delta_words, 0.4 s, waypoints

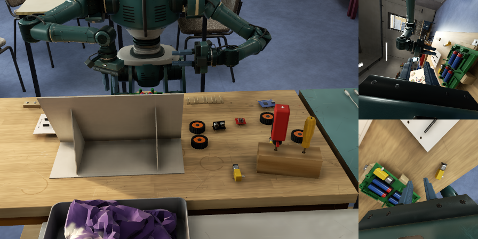R -258 741 1385, 0 100 -1, -88 0 47, 28. L -16 632 1420, -100 0 -6, 0 100 0, 30. Base. Camera 844, 0 54 84, 100 0 0

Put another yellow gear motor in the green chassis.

R left 41 down 9 away 36 cw 21 L right 0
